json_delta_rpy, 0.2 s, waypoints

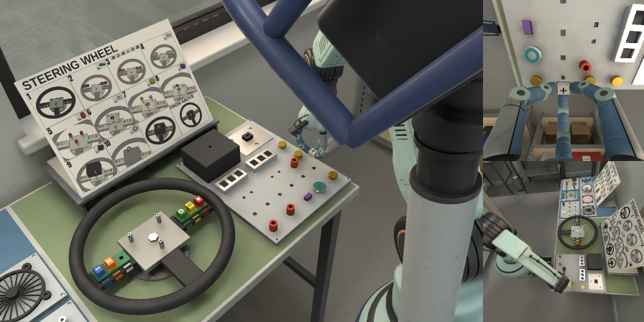R 366 -252 67, 0 0 -100, 82 -57 0, 14, tips 0 -19 146, 16 9 146, -7 4 146. Base. Camera -85 494 823, 51 -53 -68, -75 -66 -5

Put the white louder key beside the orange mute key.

{"arm": {"position": {"x": 8.4, "y": 20.7, "z": 50.0}, "rotation": {"roll": 0.0, "pitch": 0.1, "yaw": 0.0}, "grip": 0.00, "thumb": {"thumb_x": 0.0, "thumb_y": 3.7, "thumb_z": -1.8}, "index": {"index_x": -4.5, "index_y": -2.9, "index_z": -1.9}, "middle": {"middle_x": 3.0, "middle_y": -1.0, "middle_z": -1.0}}, "base": {"forward": 0.0, "left": 0.3, "turn_left": 0.0}}
